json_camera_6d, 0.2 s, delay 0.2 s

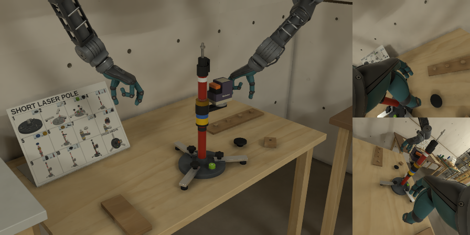R -175 -58 1340, 2 90 42, 100 -2 0, 57, tips 15 11 124, 24 82 125, 7 83 125, -10 40 66. L 257 -94 1520, 3 90 43, 88 19 -44, 68, tips 15 -5 124, 24 -89 125, 7 -89 125, -10 -40 66. Base. Camera 805, -2 -91 -42
{"right": {"position": [-0.175, -0.058, 1.340], "rotation": [-0.009, -0.425, 0.905, 1.000, -0.023, -0.001], "gripper": 0.057, "thumb": [0.015, 0.011, 0.124], "index": [0.024, 0.082, 0.125], "middle": [0.007, 0.083, 0.125], "ring": [-0.010, 0.040, 0.066]}, "left": {"position": [0.257, -0.094, 1.520], "rotation": [0.482, -0.392, 0.783, 0.876, 0.189, -0.445], "gripper": 0.068, "thumb": [0.015, -0.005, 0.124], "index": [0.024, -0.089, 0.125], "middle": [0.007, -0.089, 0.125], "ring": [-0.010, -0.040, 0.066]}, "base": [0.000, 0.000, 0.000]}

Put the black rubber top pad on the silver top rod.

{"right": {"position": [-0.175, -0.058, 1.340], "rotation": [-0.009, -0.425, 0.905, 1.000, -0.023, -0.001], "gripper": 0.057, "thumb": [0.014, 0.010, 0.124], "index": [0.023, 0.083, 0.125], "middle": [0.007, 0.083, 0.125], "ring": [-0.010, 0.040, 0.066]}, "left": {"position": [0.266, -0.017, 1.563], "rotation": [0.432, -0.398, 0.809, 0.901, 0.163, -0.402], "gripper": 0.068, "thumb": [0.015, -0.005, 0.124], "index": [0.024, -0.088, 0.125], "middle": [0.007, -0.089, 0.125], "ring": [-0.010, -0.040, 0.066]}, "base": [0.000, 0.000, 0.000]}
